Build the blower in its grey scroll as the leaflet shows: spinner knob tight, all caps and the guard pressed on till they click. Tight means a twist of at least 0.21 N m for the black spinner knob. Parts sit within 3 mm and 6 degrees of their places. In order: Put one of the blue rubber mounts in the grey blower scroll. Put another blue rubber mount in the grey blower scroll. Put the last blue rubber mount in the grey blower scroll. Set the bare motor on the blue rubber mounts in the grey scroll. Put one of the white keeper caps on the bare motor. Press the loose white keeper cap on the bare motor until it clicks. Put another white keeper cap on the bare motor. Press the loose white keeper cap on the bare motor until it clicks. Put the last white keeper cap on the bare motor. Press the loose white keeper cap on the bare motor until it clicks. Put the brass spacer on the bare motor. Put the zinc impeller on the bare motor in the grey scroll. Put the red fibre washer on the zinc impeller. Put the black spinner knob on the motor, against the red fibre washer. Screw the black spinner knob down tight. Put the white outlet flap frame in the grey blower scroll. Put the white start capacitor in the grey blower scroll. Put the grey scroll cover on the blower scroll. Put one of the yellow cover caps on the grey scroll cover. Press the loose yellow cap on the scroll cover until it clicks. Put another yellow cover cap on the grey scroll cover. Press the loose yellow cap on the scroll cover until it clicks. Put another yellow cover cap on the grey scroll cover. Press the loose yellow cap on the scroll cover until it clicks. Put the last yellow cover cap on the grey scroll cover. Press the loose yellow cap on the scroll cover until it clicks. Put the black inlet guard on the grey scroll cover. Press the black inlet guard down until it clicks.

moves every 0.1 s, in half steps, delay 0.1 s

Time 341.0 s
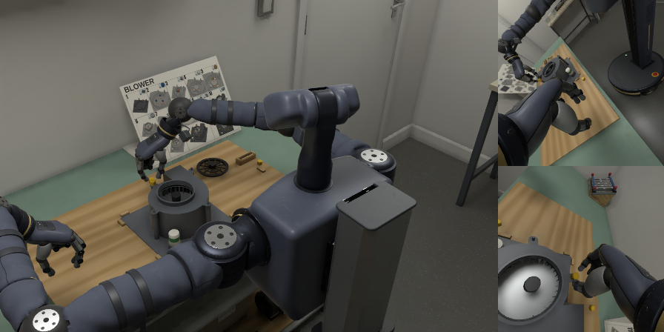C535 R430727562501600500408501462009t515530624i515565625m506543574r490540566l479539559e530684574 L397717459500600500420500440040t515481624i524426625m506425625r490459566l478461560e420680386

R500508500i500496500
R501510502t500503500i501496500
R502510500t500503500i501496500
R502510500t500503500i500498500
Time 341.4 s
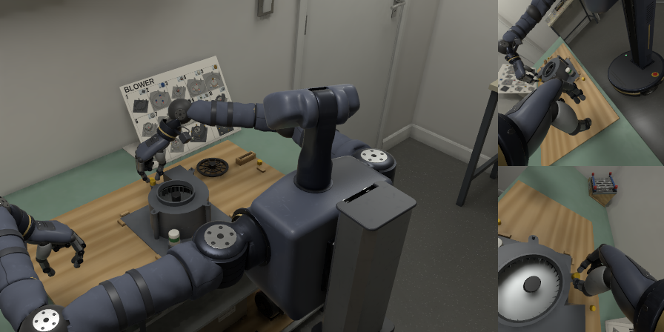C535 R430728562501600500408501462004t515533624i516560625m506544574r490540566l479539560e530685574 L397717459500600500420500440040t515481624i524426625m506425625r490459566l478461560e420680386

R500510500t500504499i500494498
R500512500500500500500t501505498m500500498r500500498l500500499
Ri501494498l500501498
Rt501506498m500500497r500500498
